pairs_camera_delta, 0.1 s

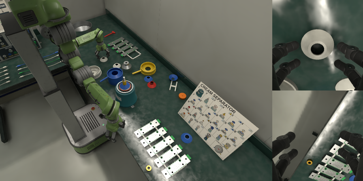R -114 242 1014, 2 64 77, 42 -70 57, 79, tips 19 -47 147, 18 48 147, -18 48 147, -18 -48 147. L -322 -333 1714, 3 64 77, 94 -27 19, 65, tips 19 41 142, 18 -40 142, -18 -41 142, -18 40 142. Base. Camera 1919, -2 -64 -77

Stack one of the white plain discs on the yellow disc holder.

R: position x=+0 y=+0 z=+0 grip=-1 thumb thumb_x=+0 thumb_y=+0 thumb_z=+0 index index_x=+0 index_y=+0 index_z=+0 middle middle_x=+0 middle_y=+0 middle_z=+0 ring ring_x=+0 ring_y=+0 ring_z=+0 | L: position x=+0 y=+7 z=+9 grip=+1 thumb thumb_x=+0 thumb_y=+0 thumb_z=+0 index index_x=+0 index_y=+0 index_z=+0 middle middle_x=+0 middle_y=+0 middle_z=+1 ring ring_x=+0 ring_y=+0 ring_z=+0
